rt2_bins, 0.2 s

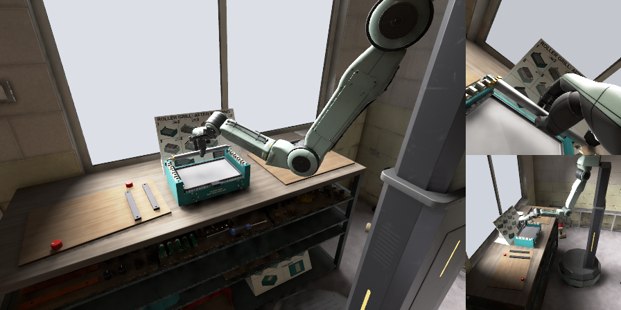R 655 326 147, 27 0 -96, 96 6 27, 16, tips 19 38 148, 30 73 150, 8 73 149, -14 52 67. Base. Camera -350 574 633, 83 -34 -44, -38 -92 -1

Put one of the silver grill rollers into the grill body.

0 128 130 122 128 128 128 251 128 128 128 128 128 128 128 128 128 128 128 128 128 128 128
